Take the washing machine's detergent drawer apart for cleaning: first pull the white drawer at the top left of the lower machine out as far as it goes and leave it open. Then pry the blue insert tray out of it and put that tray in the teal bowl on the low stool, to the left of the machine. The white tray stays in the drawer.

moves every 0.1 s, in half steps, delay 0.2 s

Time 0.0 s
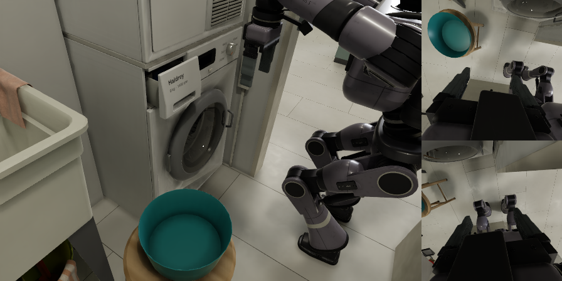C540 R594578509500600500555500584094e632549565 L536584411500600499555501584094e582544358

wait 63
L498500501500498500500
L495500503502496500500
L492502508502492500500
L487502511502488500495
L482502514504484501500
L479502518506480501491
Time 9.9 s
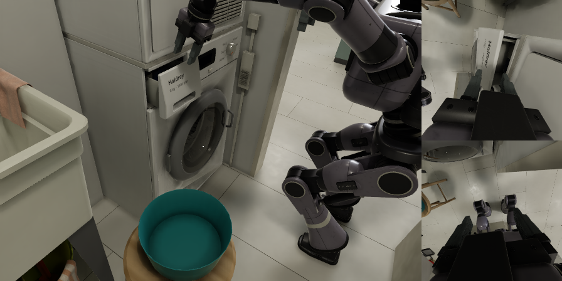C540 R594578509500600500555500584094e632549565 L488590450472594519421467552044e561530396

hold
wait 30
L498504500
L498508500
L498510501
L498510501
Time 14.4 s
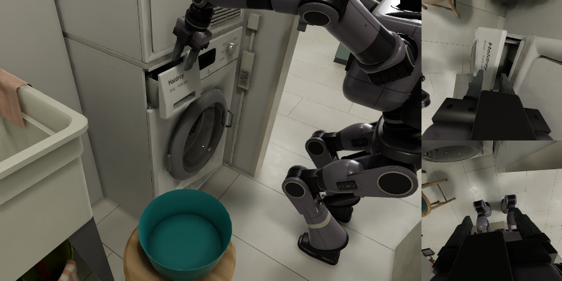C540 R594578509500600500555500584094e632549565 L486596451472594519421467552038e559533398

L496512501501500502500
L498512501
L498510500500500500500
L498510501
L497510503
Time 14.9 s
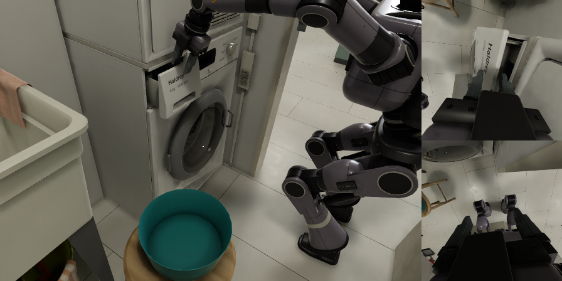C540 R594578509500600500555500584094e632549565 L486599451472594519422466552038e558534398

L497512503500500500497
L498512501500500500497
L498512501
L498510500
hold
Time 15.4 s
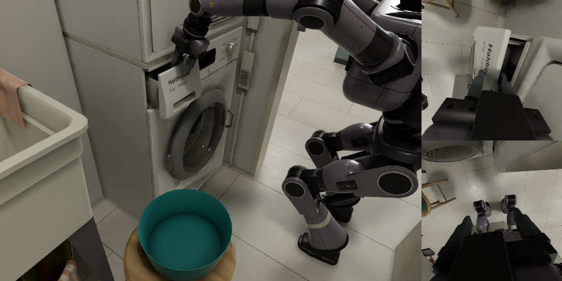C540 R594578509500600500555500584094e632549565 L485602451472594519422466552035e557535399

hold
hold
hold
hold
L500500500500500500496
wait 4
L500500500500500500496
hold
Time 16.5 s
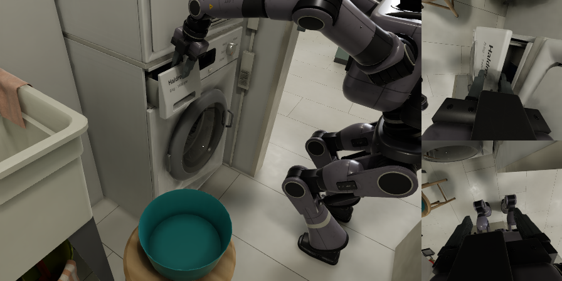C540 R594578509500600500555500584094e632549565 L485603451472594519422466552031e556535399

L500500500500500500496
hold
L500502500500500500496
hold
hold
hold
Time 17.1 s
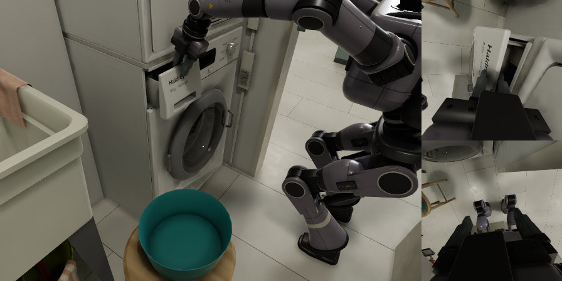C540 R594578509500600500555500584094e632549565 L485603451472594519421466552024e556535399

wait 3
L504502499
L507502496
L512502493
L512502493
L512502493
L510502494
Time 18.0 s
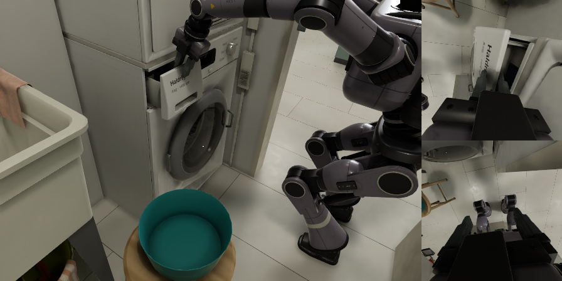C540 R594578509500600500555500584094e632549565 L486603450472594519421466552024e557535398

L510502494
L512502493
L512502493
L512502493
L510502494
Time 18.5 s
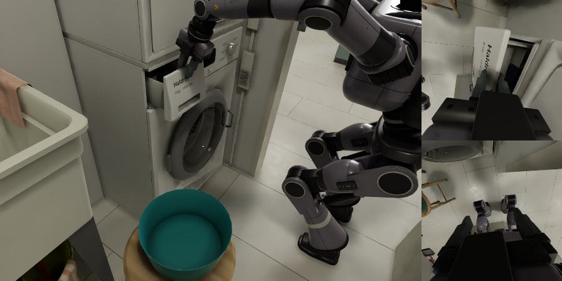C540 R594578509500600500555500584094e632549565 L489603449472594519421466552024e559534395

L510502494
L512502493
L512502493
L512502493
L510502494
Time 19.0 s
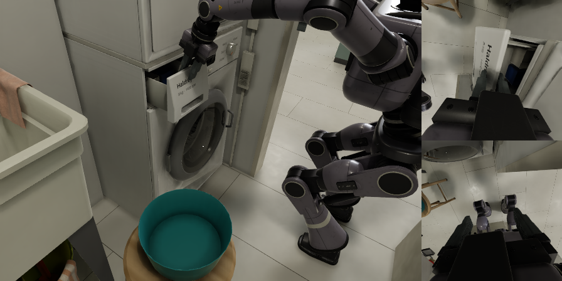C540 R594578509500600500555500584094e632549565 L491603447472594519421466552024e560533393

L512502493
L512502493
L512502493
L510502494
L510502494
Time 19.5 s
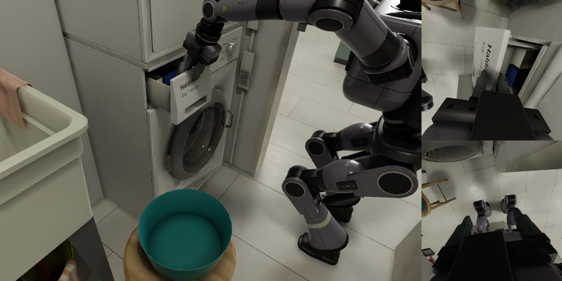C540 R594578509500600500555500584094e632549565 L494603445472594519421466552024e562533390

L512502493
L512502493
L510502492
L510502494
L512502493
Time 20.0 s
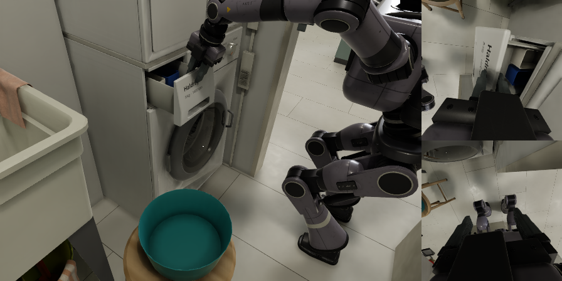C540 R594578509500600500555500584094e632549565 L496603444472594519421466552024e563532387

L512502493
L510502492
L510502494
L510502492
L512502493
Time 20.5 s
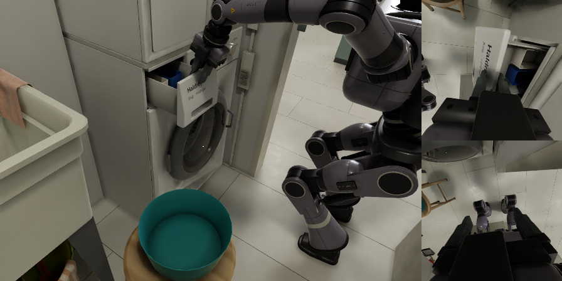C540 R594578509500600500555500584094e632549565 L499603442472594519421466552024e565532384

L512502493
L510502492
L510502494
L510502494
L512502493
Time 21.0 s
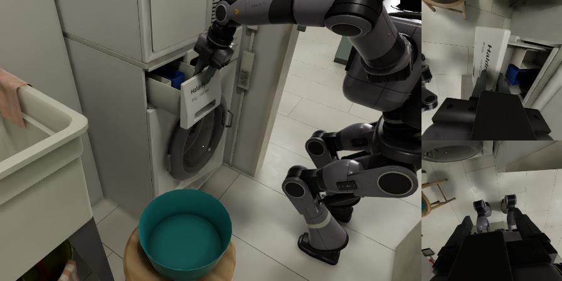C540 R594578509500600500555500584094e632549565 L502603440472594519421466552024e567532382

L512502493
L510502492
L510502492
L510502492
L510502492
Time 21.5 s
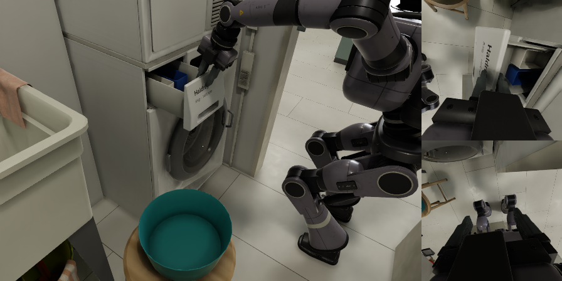C540 R594578509500600500555500584094e632549565 L504603439472594519421466552024e568532379

L510502492
L512502493
L510502492
L510502492
L510502494
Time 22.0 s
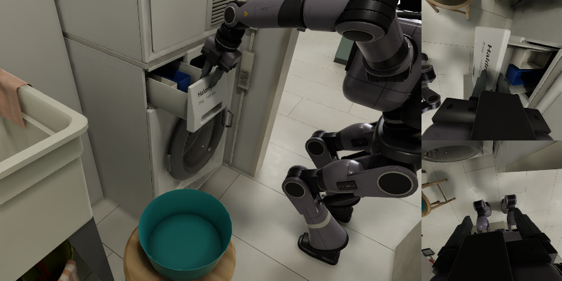C540 R594578509500600500555500584094e632549565 L507603437472594519421466552024e570532377

L510502492
L510502492
L510502492
L510502492
L510502492
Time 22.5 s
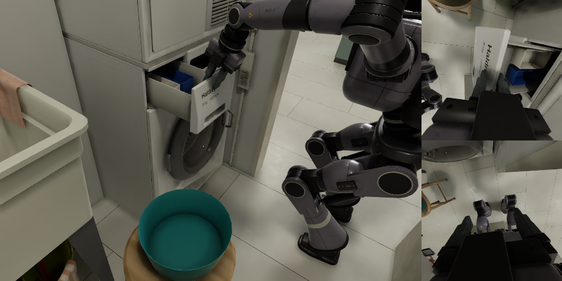C540 R594578509500600500555500584094e632549565 L509603435472594519421466552024e572533374

L510502492
L510502492
L510502492
L510502492
L510502492
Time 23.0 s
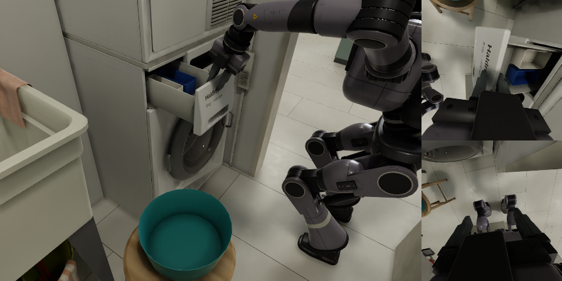C540 R594578509500600500555500584094e632549565 L512603433472594519421466552024e574533371

L510502492
L510502492
L510502492
L510502492
L510502492
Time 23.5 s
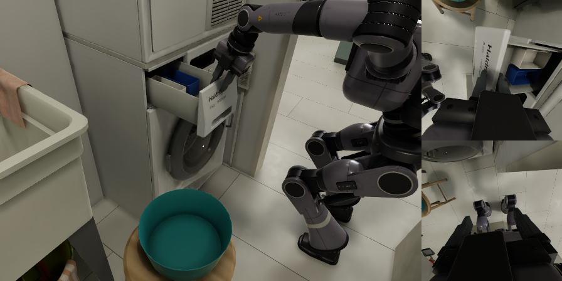C540 R594578509500600500555500584094e632549565 L515603432472594519421466552024e576534369

L510502492
L510502494
L510502494
L510502492
L510502492
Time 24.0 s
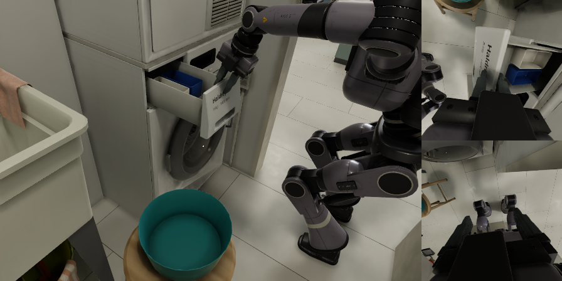C540 R594578509500600500555500584094e632549565 L518603430472594519421466552024e578535366

L510502492
L510502492
L510502492
L510502492
L510502492
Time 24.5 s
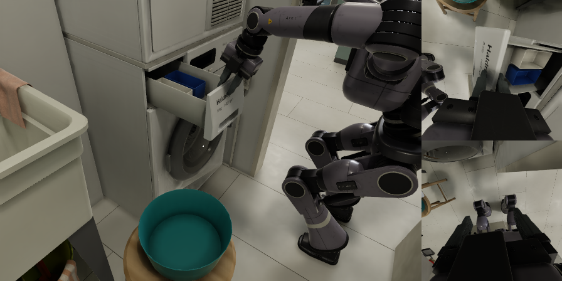C540 R594578509500600500555500584094e632549565 L520603428472594519421466552024e581536364

L510502492
L510502494
L510502492
L510502492
L510502492
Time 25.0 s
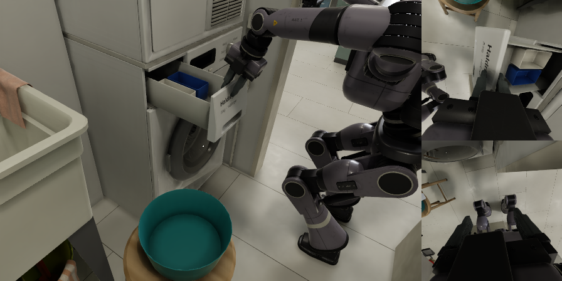C540 R594578509500600500555500584094e632549565 L523603427472594519421466552024e583536362

L510504494
L510504492
L510504492
L510504492
L510504492
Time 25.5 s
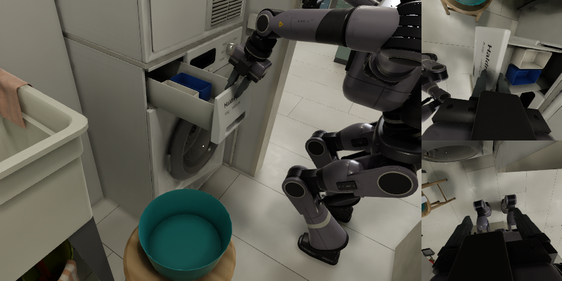C540 R594578509500600500555500584094e632549565 L525603425472594519421466552024e585536361

L510504492
L510504492
L510504492
L510504492
L510504492
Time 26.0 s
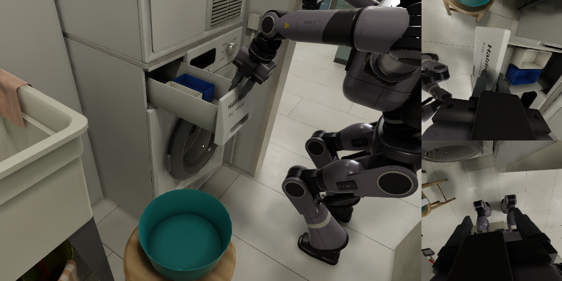C540 R594578509500600500555500584094e632549565 L528603423472594519421466552024e588535359

L510504492
L510504492
L510504492
L510504492
L510504492
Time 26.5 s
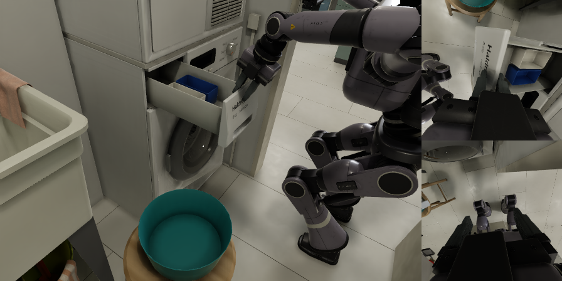C540 R594578509500600500555500584094e632549565 L530603421472594519421466552024e591534358

L510504492
L510504492
L510504492
L510504492
L510504492
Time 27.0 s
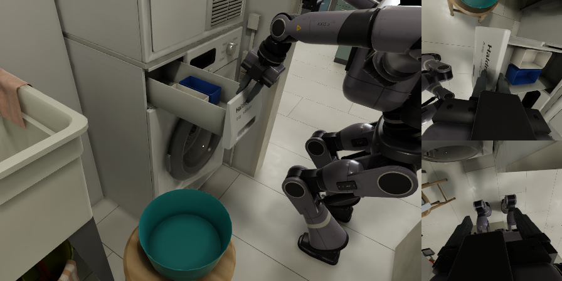C540 R594578509500600500555500584094e632549565 L533603420472594519421466552024e594534357

L510504492
hold
L500500498500500500500
hold
hold
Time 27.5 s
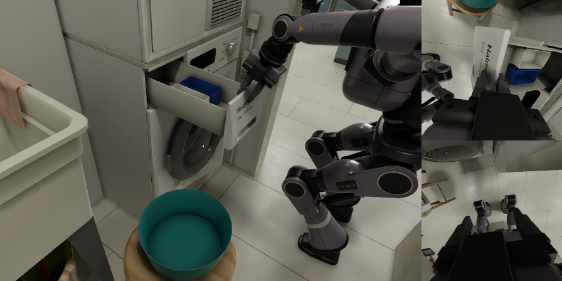C540 R593579509500600500555500584094e632549565 L533603419471594520422465552025e596533357

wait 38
L502500499
L505500495
L510500494
L512500491
L515500489
L502498499500500500500
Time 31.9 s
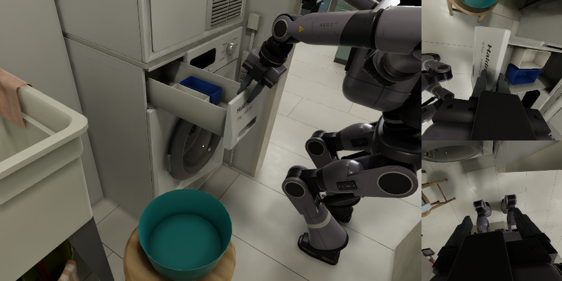C540 R593579509500600500555500584094e632549565 L533603419471594520422465552025e596533357

L502500499
hold
L502500499500500500500
hold
hold
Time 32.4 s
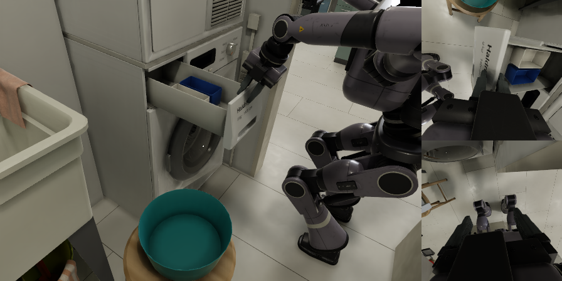C540 R593578509500600500555500584094e632549565 L533603419471594520422465551024e596534357

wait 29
L500500500
hold
hold
hold
L500500500500500500500
hold
hold
hold
L500500500501500502518
hold
hold
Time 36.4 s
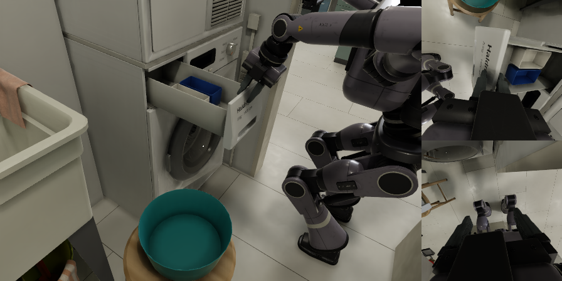C540 R594578509500600500555500584094e632549565 L533603419472594519422466552024e596534357

L500500500500500500500
hold
hold
hold
hold
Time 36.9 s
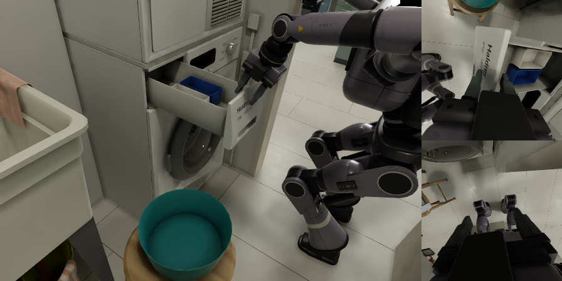C540 R594578509500600500555500584094e632549565 L533603419472594520422466552042e595534357

L500496498
L500490498
L502480500
L500472502
L497462505
L493456511500500500497
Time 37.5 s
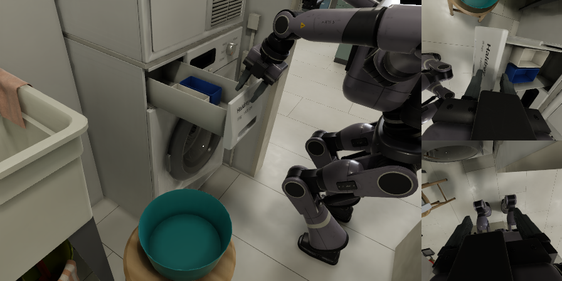C540 R594578509500600500555500584094e632549565 L534600419472594520422465552042e596533357

L485454519499500498500
L479456528496500493500
L473466537492500490500
L470476542493500488500e446466555
L467488546493500488500
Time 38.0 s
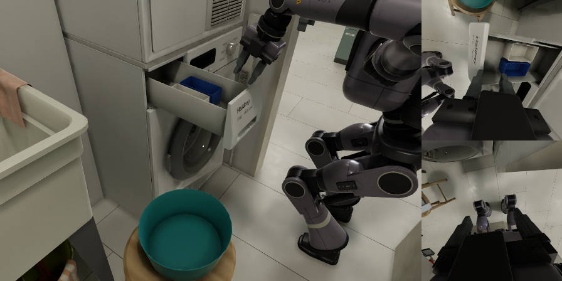C540 R594578509500600500555500584094e632549565 L530589424474595517421469552039e593531360

L464500547493500488497
L467514546493500488500
L468524542493500488500
L473532539493500488500
L475540535493500488500e450510556
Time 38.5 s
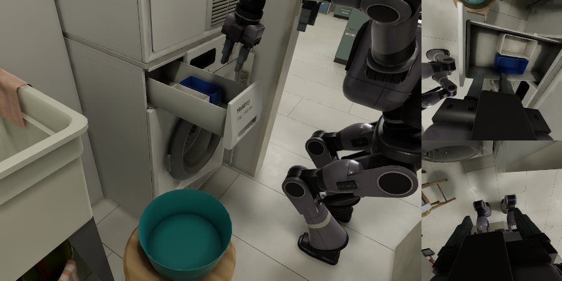C540 R594578509500600500555500584094e632549565 L522588436486599510418483554036e579523376

L479548528493500488500e449528542
L483552521493500488497e453534534
L489552514494500490500
L493550511494500492500e472524524
L494542507497500495496
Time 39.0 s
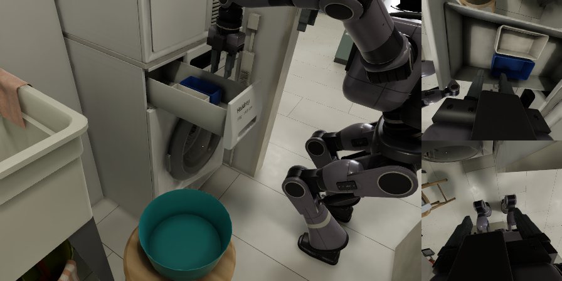C540 R594578509500600500555500584094e632549565 L516600444498600502416497555036e566527390

L496534501
L500522500
L500514500
hold
L500502500
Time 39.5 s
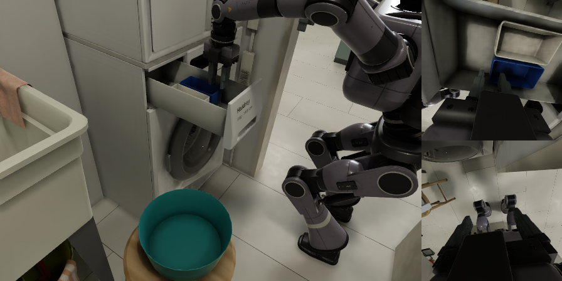C540 R594578509500600500555500584094e632549565 L515609445501600500416500555032e561532394

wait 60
L500504500
L500508500500500500497
L500512500
L500512500
L500512498
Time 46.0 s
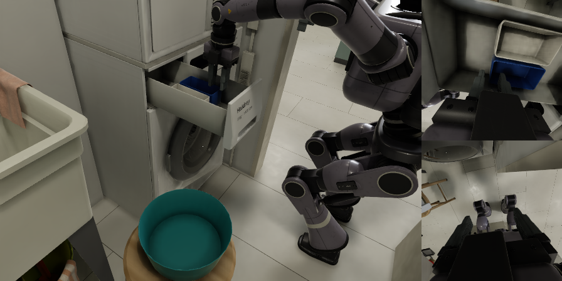C540 R594578509500600500555500584094e632549565 L515610445500600500416500555032e560532394

L500512498
L500512498500500500497
L500512500
L500512500
L500512500
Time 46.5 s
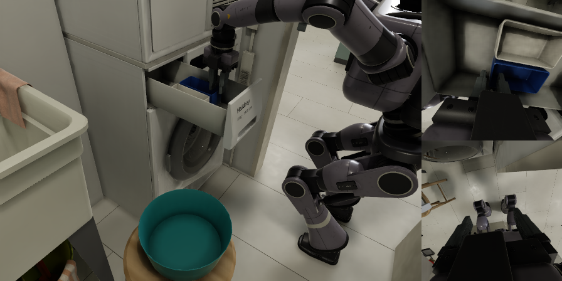C540 R594578509500600500555500584094e632549565 L515614445500600500416500555026e560533394

L500512500
L500512500500500500497
L500512500
L500512498
L500512498
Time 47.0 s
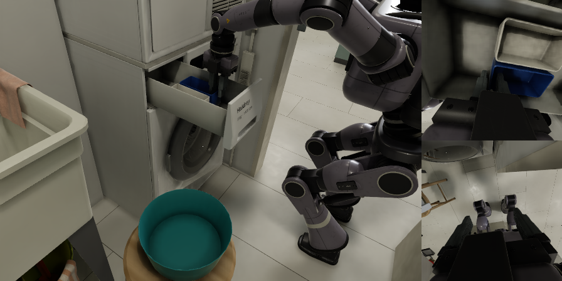C540 R594578509500600500555500584094e632549565 L515617445501600500416500555023e559534395

L502512500
L502512500
L500512500500500500497
L500510500500500500497
L500510500
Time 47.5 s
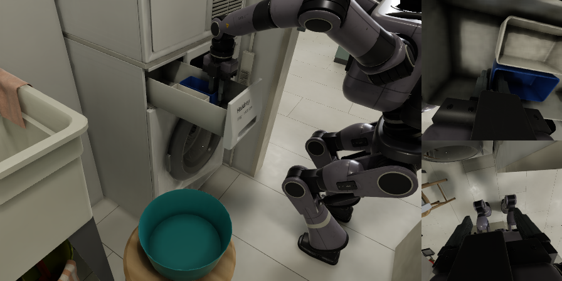C540 R594578509500600500555500584094e632549565 L515620445500600500416500555023e558535395

L500512500
L500512500
L500510500
L500510500
hold
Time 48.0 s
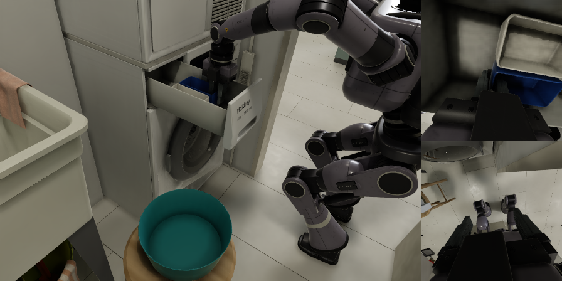C540 R594578509500600500555500584094e632549565 L515623444501600500416500555020e557536396

L500502500
hold
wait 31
L502500499500500500491
L505500497500500500480
hold
